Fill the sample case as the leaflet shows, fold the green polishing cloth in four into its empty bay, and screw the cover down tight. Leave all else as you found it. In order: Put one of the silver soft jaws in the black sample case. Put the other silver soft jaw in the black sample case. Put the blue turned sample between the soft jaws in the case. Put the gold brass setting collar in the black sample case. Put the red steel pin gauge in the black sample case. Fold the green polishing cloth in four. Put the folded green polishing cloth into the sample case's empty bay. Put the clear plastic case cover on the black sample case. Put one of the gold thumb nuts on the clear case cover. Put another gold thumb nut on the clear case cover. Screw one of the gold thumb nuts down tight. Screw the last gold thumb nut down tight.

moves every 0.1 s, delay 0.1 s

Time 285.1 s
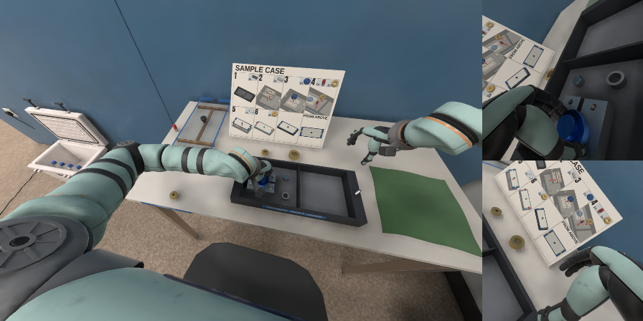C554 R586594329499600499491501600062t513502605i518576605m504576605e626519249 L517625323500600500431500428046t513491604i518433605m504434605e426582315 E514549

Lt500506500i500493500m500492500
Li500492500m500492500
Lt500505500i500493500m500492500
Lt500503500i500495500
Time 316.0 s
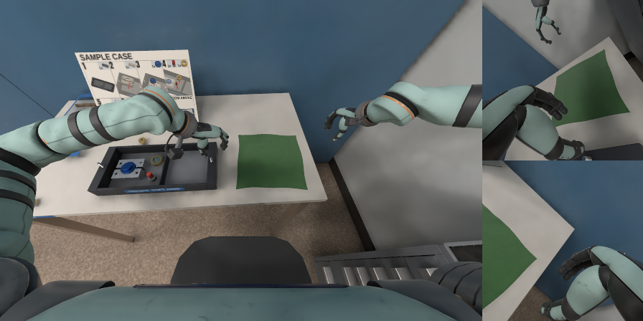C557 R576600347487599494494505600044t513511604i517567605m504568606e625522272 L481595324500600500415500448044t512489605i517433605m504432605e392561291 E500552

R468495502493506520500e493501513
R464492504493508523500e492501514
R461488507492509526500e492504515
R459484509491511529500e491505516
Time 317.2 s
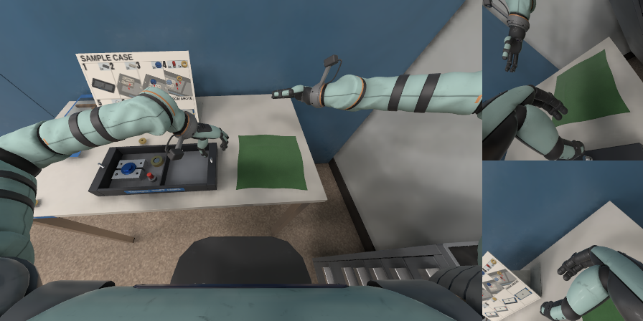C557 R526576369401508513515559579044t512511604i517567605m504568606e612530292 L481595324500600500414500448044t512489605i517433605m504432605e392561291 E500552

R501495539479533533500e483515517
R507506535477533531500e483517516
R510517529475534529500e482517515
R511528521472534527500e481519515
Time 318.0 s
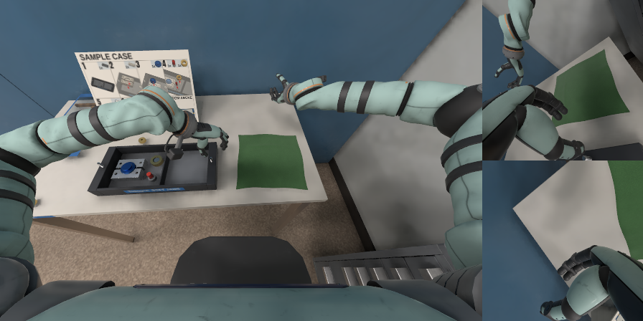C557 R533589396473491596486599506044t512511604i517567605m504568606e597544305 L481595323500600500415500448044t512489605i517433605m504432605e392561290 E500552

R503536484466532522500e484515507
R501528482467533523500e485513506
R500521481468533524500e487513505
R498513481469533525500e489512503
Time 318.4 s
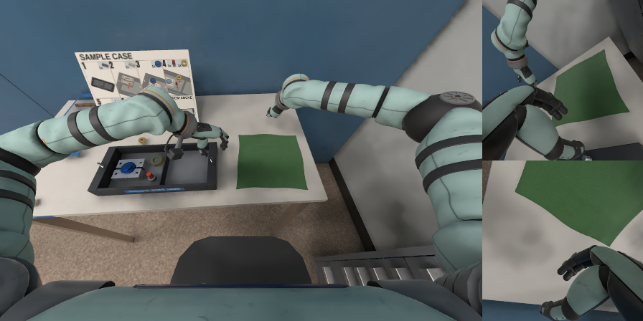C557 R536607390516539591448581474044t512511604i517567605m504568606e591550308 L481595323500600500415500448044t512489605i517433605m504432605e392561290 E500552

R495506482470532525500e491511501
R494499483471529524500e492510502
R493495485473526523500e493509502
R492492487476523521500e494508501
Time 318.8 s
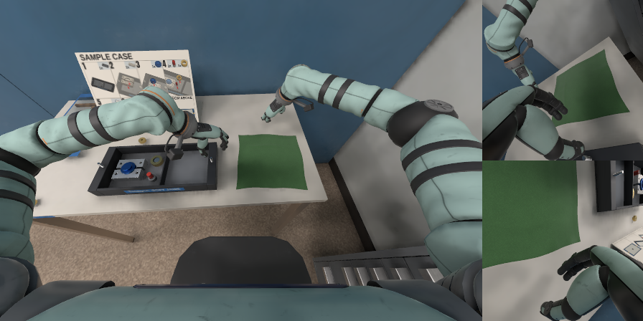C557 R535612381528583549412542479044t512511604i517567605m504568606e588555308 L481595323500600500415500448044t512489605i517433605m504432605e392561290 E500552

R492489489479519518500e494507501
R494489491482516515500
R495490493485512513500
R496491495489509510500
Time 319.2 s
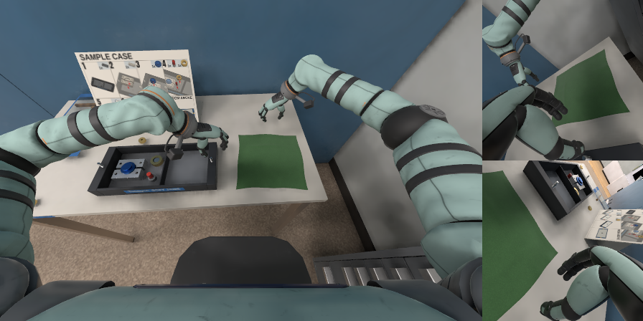C557 R531610375511599512401512499044t512511604i517567605m504568606e587557308 L481595323500600500415500448044t512489605i517433605m504432605e392561290 E500552

R497494497493505506500
R499496498497502503500
R500497498499501501500
hold
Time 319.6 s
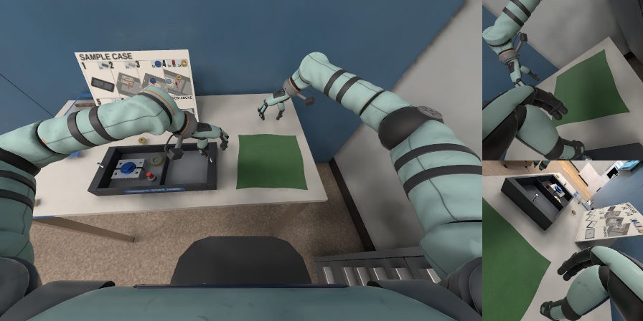C557 R529607373501600499400501508044t512511604i517567605m504568606e586558308 L481595323500600500415500448044t512489605i517433605m504432605e392561290 E500552

hold
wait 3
R501499498
hold
hold
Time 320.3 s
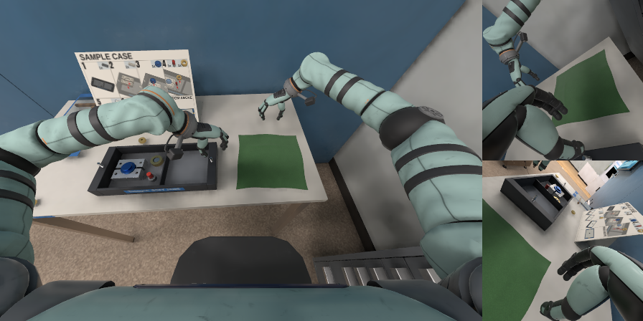C557 R530607373501600499400501508044t512511604i517567605m504568606e586558308 L481595323500600500415500448044t512489605i517433605m504432605e392561290 E500552

R500502498m500499500 L508502497500502500500m500501500
R500506498 L517505495500505500500t500499500
R501509499500499500500t500501500 L525506494500507500500i500501500
R501511499t500501500 L530506494500508500500t500498500i500502500m500502500
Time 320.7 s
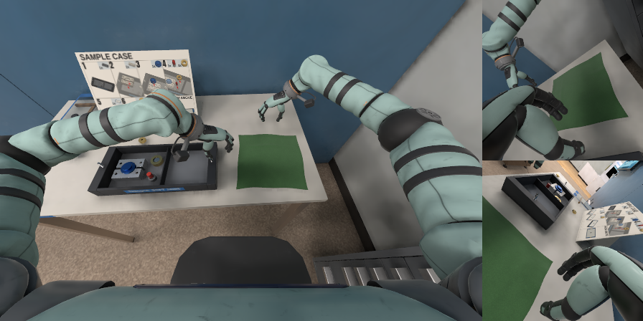C557 R530610373501600499400501508044t512511604i517567605m504567606e586559308 L486597322500600500412500453043t512488605i517433605m504433605e395562293 E500552

R500512498t500505500i500497500m500498499 L533507492500510500500t500496500i500503500
R500512498501499500500t500501500i500498500m500498500 L535508489501511500500t500498500i500502500m500502500
R500512498t500503500i500498500m500498500 L538508490501511499500t500497500i500502500
R500511498500499500500t500499500m499500500 L541508492500511499500t501500500i501500500
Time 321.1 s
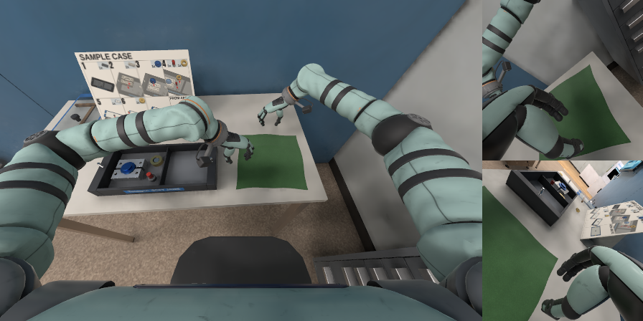C557 R530616373501600499400501506039t513514604i517565605m504566605e585562308 L501601319499600500406500467038t513486605i517435605m504435605e406566299 E500552

R500511498t500499500m500499500 L541509491500511500500t500496500i500503500m500502500
R500511498500499500500t500501500 L539511491500511500500t500501500i501500500m500501500
R500510498t500501500 L534515492500510499500t500496500i500503500m500502500e533517503
R501509498 L528519494501509499500t500501500i500501500m500501500
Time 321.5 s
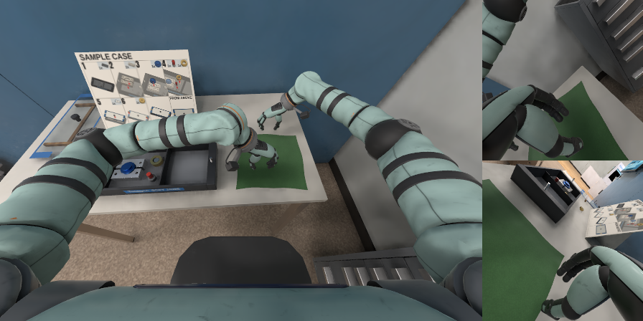C557 R529621373501600499400501504038t513514605i517565605m503565605e583565308 L519606316499600500401499484035t513484605i518437605m504436605e423570305 E500552

R499508498500499500500i500499500 L519523496501507499500i499500500
R498507498i501500500 L512525497500504499500i500499500
R498506498i500499500m500499500 L506524497500503499500
R499506498i500500501 L504522498501503500500
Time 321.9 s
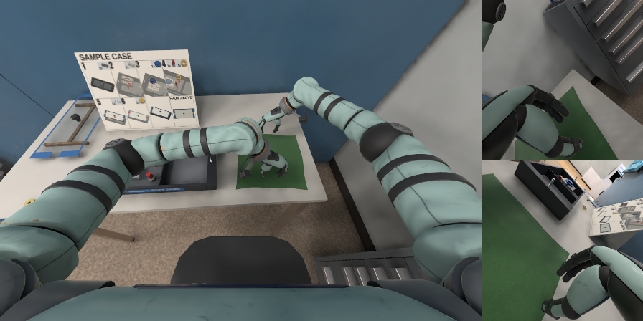C557 R529626372501600499400501504038t513514605i518565605m504565605e581568308 L527617315500600500400500493035t513485605i518437605m504437605e432578304 E500552

R499505498501499500500t500505500i500497500m500498500 L503519499501502500500
R499504498t500501500i500499500m500499500 L502516500500502500500
R499504498 L502514499
R499503499 L502510499
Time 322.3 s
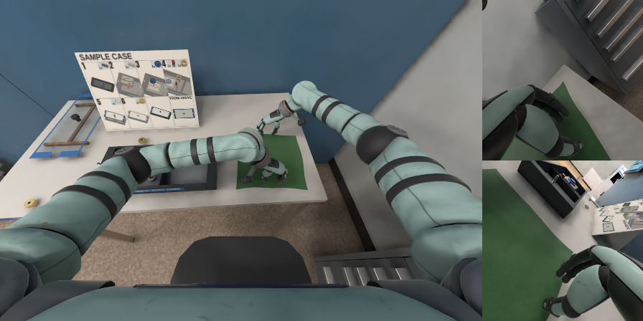C557 R529629372501600499400501503034t513516605i518563605m504563605e580569307 L528626315500600500400500497035t513485605i518437605m504437605e434583302 E500552

L500504499501501499500
hold
L499498499500500500500
hold
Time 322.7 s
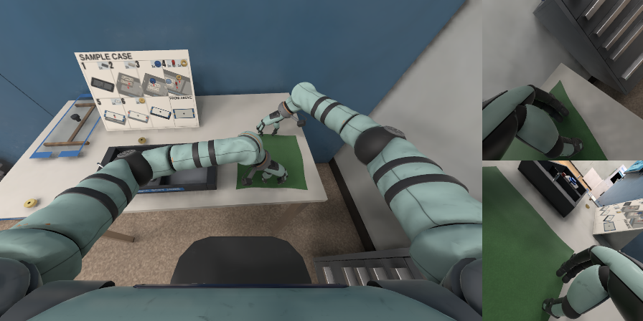C557 R529630372501600499400501503035t513515605i518563605m504563605e579570307 L529628315500600500400500497035t513485605i518437605m504437605e435585301 E500552

L500499499
R500501498 L500501499
R500503498 L500502499
R500503499 L499503499
R500504499 L499503499
